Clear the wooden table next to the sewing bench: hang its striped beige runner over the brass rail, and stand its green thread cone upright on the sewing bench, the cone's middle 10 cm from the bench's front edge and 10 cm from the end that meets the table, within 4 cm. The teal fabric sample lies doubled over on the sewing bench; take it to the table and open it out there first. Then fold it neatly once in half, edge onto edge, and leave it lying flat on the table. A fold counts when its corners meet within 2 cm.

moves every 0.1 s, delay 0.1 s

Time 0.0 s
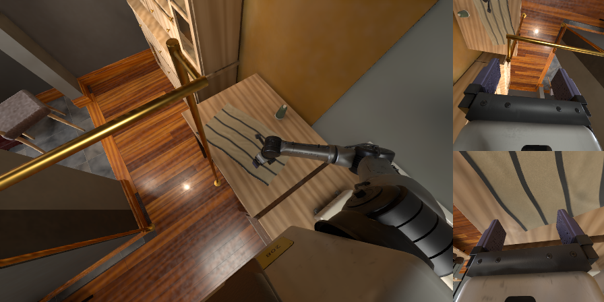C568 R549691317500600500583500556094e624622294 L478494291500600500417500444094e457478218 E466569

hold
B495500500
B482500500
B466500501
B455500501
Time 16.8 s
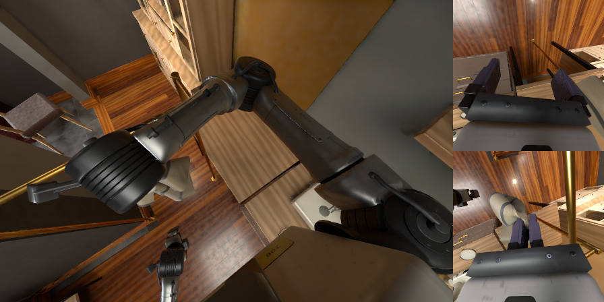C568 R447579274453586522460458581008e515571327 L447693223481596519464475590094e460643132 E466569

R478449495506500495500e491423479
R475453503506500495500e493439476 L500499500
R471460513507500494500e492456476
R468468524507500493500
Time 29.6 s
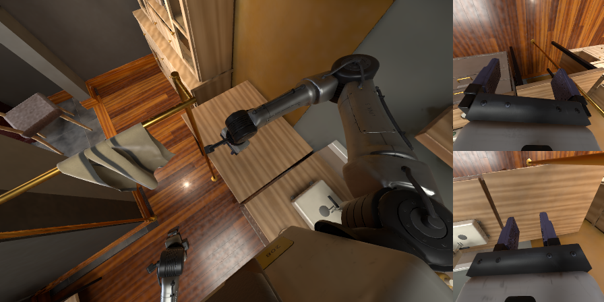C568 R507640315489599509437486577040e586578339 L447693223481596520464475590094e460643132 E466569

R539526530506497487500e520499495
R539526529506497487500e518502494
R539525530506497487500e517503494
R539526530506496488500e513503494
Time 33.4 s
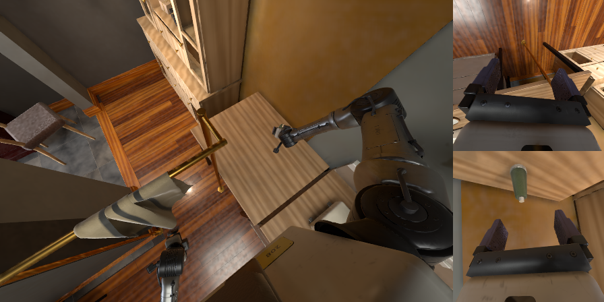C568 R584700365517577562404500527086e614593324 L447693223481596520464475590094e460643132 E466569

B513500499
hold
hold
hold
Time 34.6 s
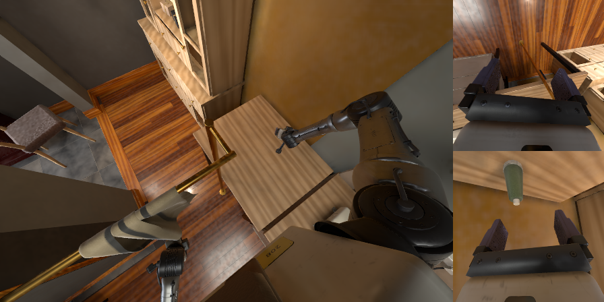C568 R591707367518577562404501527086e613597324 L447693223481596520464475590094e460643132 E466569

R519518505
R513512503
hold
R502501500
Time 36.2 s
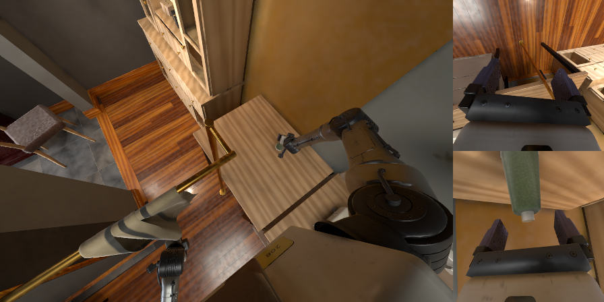C568 R599725365517576562404499528086e607611319 L447693223481596519464475590094e460643132 E466569

R499521497500500500496
R500515498
R500509500e490508498
hold
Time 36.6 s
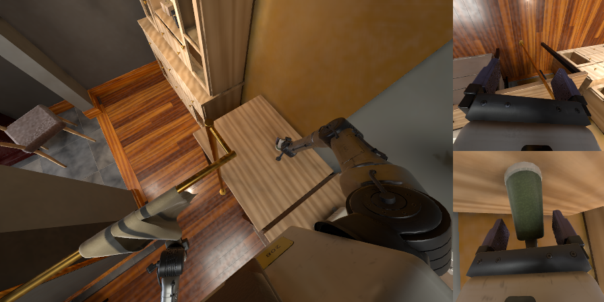C568 R598733364517576562404499527080e601619316 L447693223481596519464475590094e460643132 E466569

R500501500
hold
R500500500500500500460
R499500500500500500460
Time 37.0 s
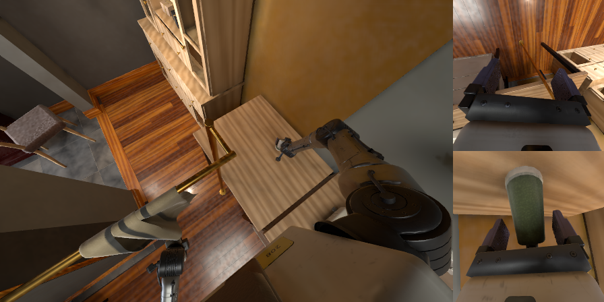C568 R598735364517576562404499527080e600620316 L447693223481596520464475590094e460643132 E466569

R500500500500500500460
R500500500500500500460
R500500500500500500464
hold
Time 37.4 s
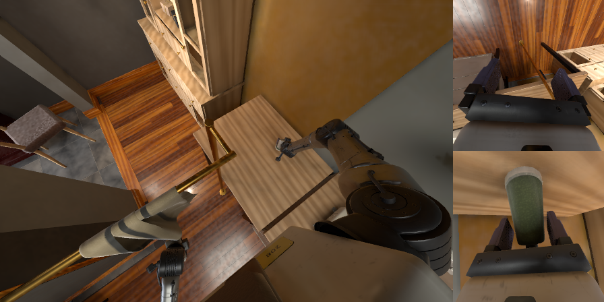C568 R598735364517576562404499527057e600620316 L447693223481596520464475590094e460643132 E466569

hold
hold
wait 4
R500497500
R500493499
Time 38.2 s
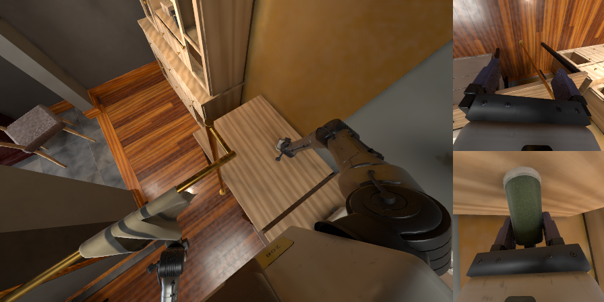C568 R598735364517576562404499527047e600620316 L447693223481596520464475590094e460643132 E466569

R500486497
R499480496
R498474495
R497470493
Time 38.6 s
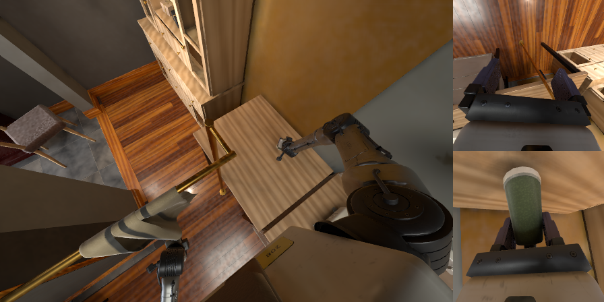C568 R598728362517576562404499528047e604615318 L447693223481596520464475590094e460643132 E466569

R493471490500498500500
R488476486500496500500
R480483480500494500500
R474488474500492500500
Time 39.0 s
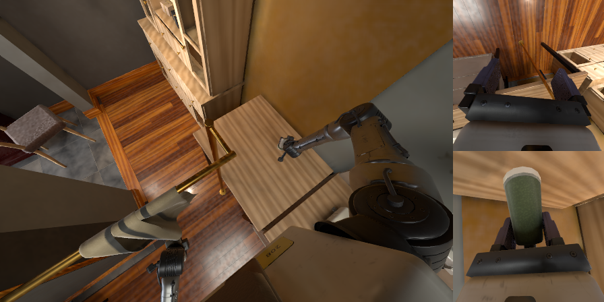C568 R594716357515577563403499524047e612604320 L447693223481596520464475590094e460643132 E466569

R466494470500490500500e495500503
R462498467500489500500
R460500466500488500500
R461500464500488500500
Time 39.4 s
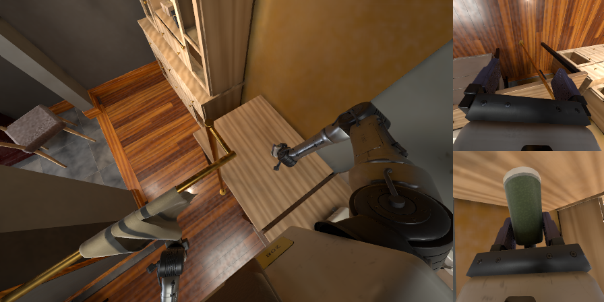C568 R578714343505577564400500508047e611604321 L447693223481596520464475590094e460643132 E466569

R460500465500488500500
R460499465500488500500e482514502
R460499464500487500500e479514503
R460500464500487500500
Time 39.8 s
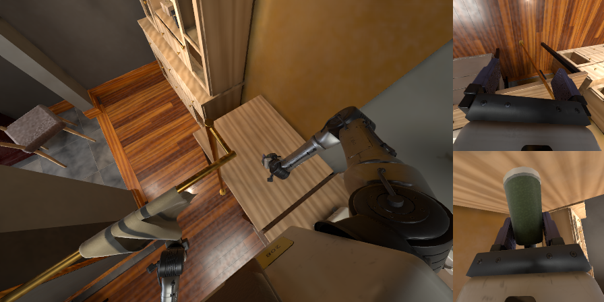C568 R561713327493577564401500490047e605609321 L447693223481596520464475590094e460643132 E466569

R460500465500488500500
R461500464499488500500
R461499465499488500500e483520492
R463499466500488500500
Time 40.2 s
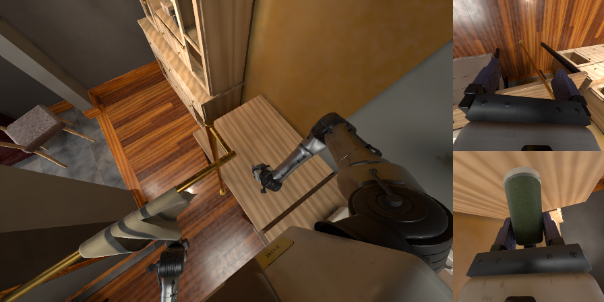C568 R544713312482577561404500471047e595617321 L447693223481596520464475590094e460643132 E466569

R468500470500490500500
R473500477500492500500
R482499484500495500500
R490499490500497500500
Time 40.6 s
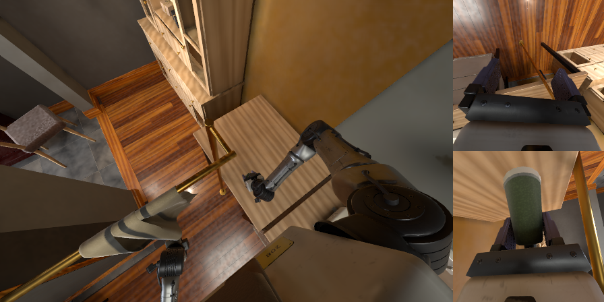C568 R532713301474577559409500459047e588624318 L447693223481596520464475590094e460643132 E466569

R496500496500498500500
R498500499
hold
hold
B499500500
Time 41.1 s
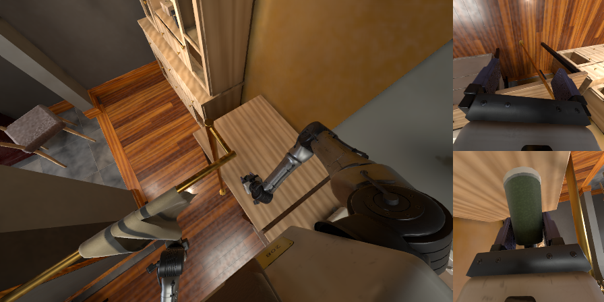C568 R529713298472577558410500456047e586626317 L447693223481596520464475590094e460643132 E466569

B494500496
B486500490
B476500483
B466499477
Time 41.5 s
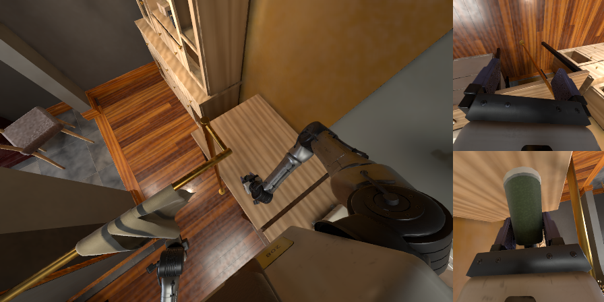C568 R529713298472577558410500456047e584626318 L447693223481596520464475590094e460643133 E466569

B457498471
B449498466
B443496462
B438493458
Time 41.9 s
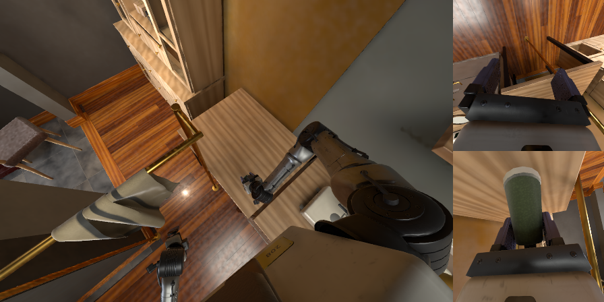C568 R529713298472577558410500456047e582625320 L447693223481596519464475590094e459643134 E466569

B435492456
B434490455
B435486455
B437484455
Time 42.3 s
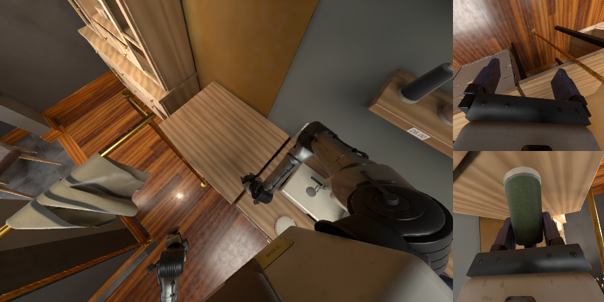C568 R529713298472577558410500456047e586625317 L447693222481596519464475590094e460643132 E466569

B440484457
B445483461
B451483466
B459485470
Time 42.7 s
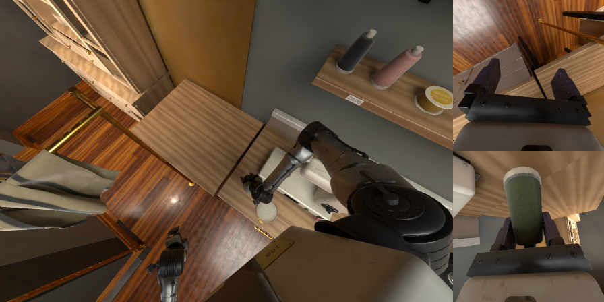C568 R529713298472577558410500456047e582625319 L447693223481596519464475590094e458643133 E466569

B468487475
B476489482
B485493489
hold
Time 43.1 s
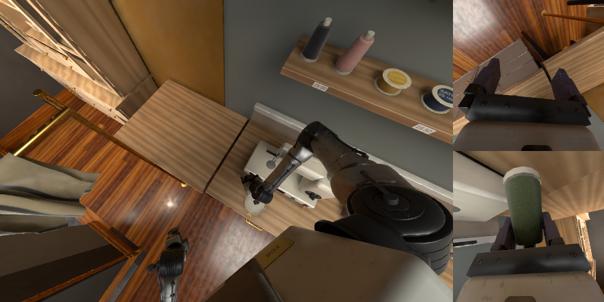C568 R529713298472577558410500456047e584625318 L447693223481596520464475590094e459643132 E466569

hold
hold
hold
hold
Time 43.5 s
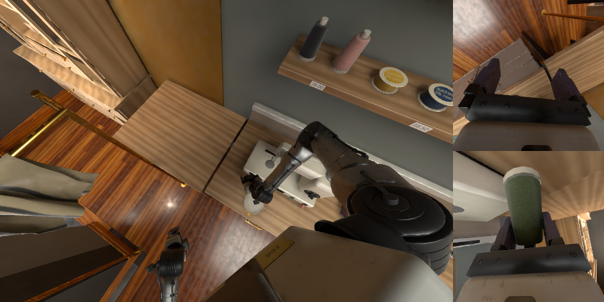C568 R529713298472577558410500456047e586625317 L447693223481596520464475590094e460643132 E466569

hold
R494500499500501500500
R486501498
R473503497500502500500
R464505496500504500500
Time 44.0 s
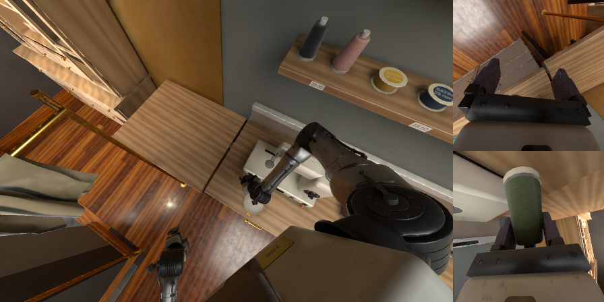C568 R526713298473577558410500457047e583627317 L447693223481596520464475590094e460643132 E466569

R456506494500505501500
R453507494500505501500
R459511495500504500500e463514487
R469516496500503500500e469512486
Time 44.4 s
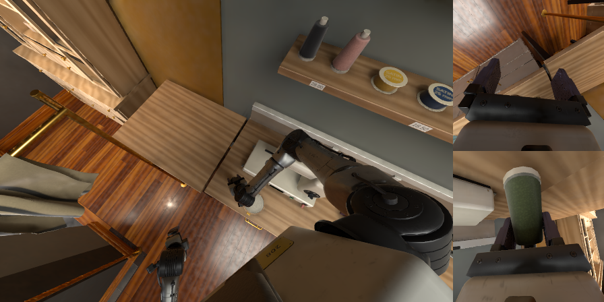C568 R508716296476577560407500463047e569633312 L447693223481596519464475590094e460643132 E466569

R482519497
R492520498500501500500
R498515500
R499510500
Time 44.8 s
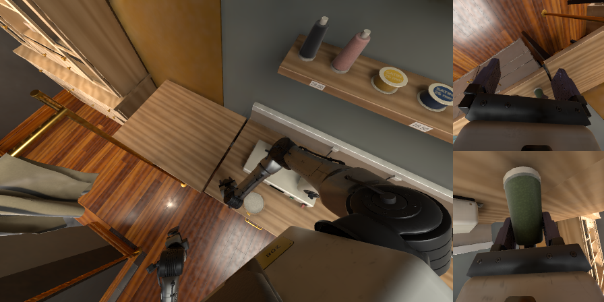C568 R499724294478576561406500466047e559638306 L447693223481596519464475590094e460643132 E466569

hold
hold
hold
hold
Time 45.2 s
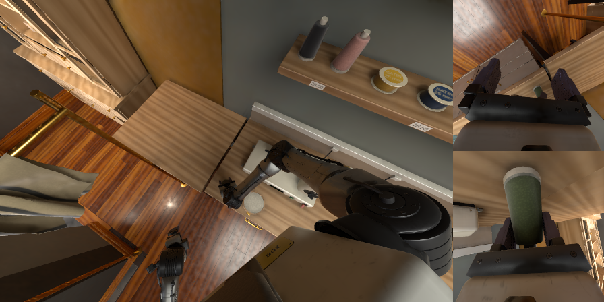C568 R499727294478576561406500467047e559639304 L447693223481596520464475590094e460643132 E466569

R500500500
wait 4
R500501500
R500503500
R500504500
R500504500
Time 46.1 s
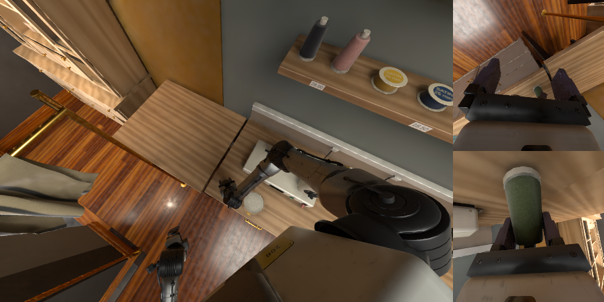C568 R499728294478576561406500466047e559640304 L447693223481596520464475590094e460643132 E466569

R500504500
R500504500
R500504500
R500500500
